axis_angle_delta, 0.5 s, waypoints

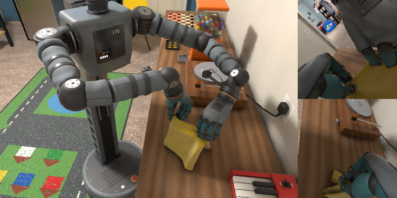R 390 92 142, 2 -19 -98, -15 97 -19, 0, tips 14 36 125, 26 46 124, 3 50 126, -13 48 122, -27 49 109. L 516 109 142, 3 -22 -97, -14 96 -22, 1, tips 16 -34 125, 21 -51 126, 5 -49 127, -13 -47 122, -28 -49 110. Camera 773 -328 697, -60 48 -65, 62 78 1

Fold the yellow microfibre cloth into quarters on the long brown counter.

right position: 1.1 -8.3 4.5; rotation: -0.99 -0.13 0.00 12.5; thumb: 0.3 2.6 -1.0; index: -0.6 -1.1 -0.4; middle: 0.1 -0.7 -0.3; ring: 0.0 -0.1 0.0; little: 0.0 0.1 0.0
left position: 1.1 -8.4 4.5; rotation: -0.99 -0.15 -0.02 10.3; gripper: 0.0; thumb: 0.2 -2.4 -0.9; index: -0.1 1.5 -0.6; middle: -0.1 0.9 -0.4; ring: 0.0 0.0 0.0; little: 0.0 0.0 0.0
